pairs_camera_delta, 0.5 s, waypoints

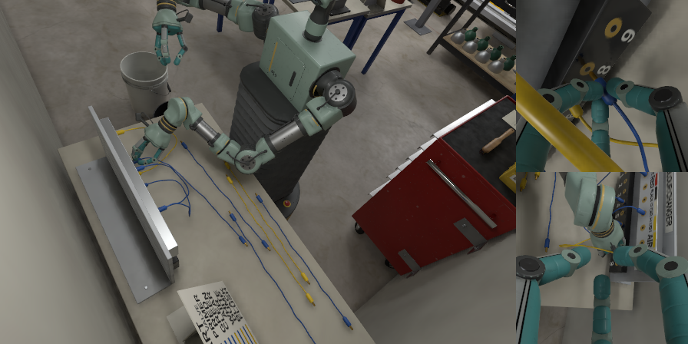R -288 -364 981, 2 99 12, -85 8 -52, 26, tips 0 -21 146, 18 11 146, -18 11 146. L -422 -49 1057, -70 67 23, -33 -59 74, 8, tips 0 14 147, 6 -4 144, -12 -9 146. Base. Camera 1018, 20 -53 -83

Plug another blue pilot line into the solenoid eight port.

R: position x=+0 y=+0 z=+0 rotation rx=+0.1 ry=+0.0 rz=+0.0 grip=+1 thumb thumb_x=+0 thumb_y=+0 thumb_z=+0 index index_x=+1 index_y=+1 index_z=+0 middle middle_x=+1 middle_y=-1 middle_z=+0 | L: position x=-6 y=+4 z=-3 rotation rx=+0.0 ry=+0.0 rz=+0.1 grip=-8 thumb thumb_x=+0 thumb_y=-3 thumb_z=-1 index index_x=+0 index_y=+0 index_z=+0 middle middle_x=+3 middle_y=+4 middle_z=-2 | base forward=+0 left=+0 turn_left=+0.0
